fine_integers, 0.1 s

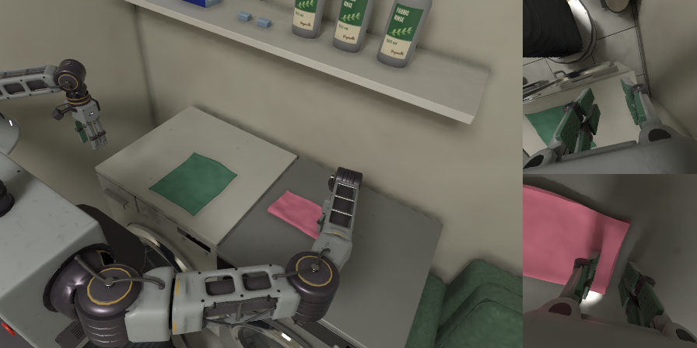R 675 -449 879, -1 0 -100, -3 -100 0, 44. L 410 343 1039, 0 0 -100, 0 100 0, 48. Camera -50 -569 1788, 62 35 -70, 55 -83 7
67524,-44866,87852,31409,-470,-83,4376,40964,34304,103916,-42,-31385,65,4790

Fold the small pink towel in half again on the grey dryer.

67412,-44821,86525,31412,-471,-79,3373,40934,34325,103921,-46,-31386,74,4791
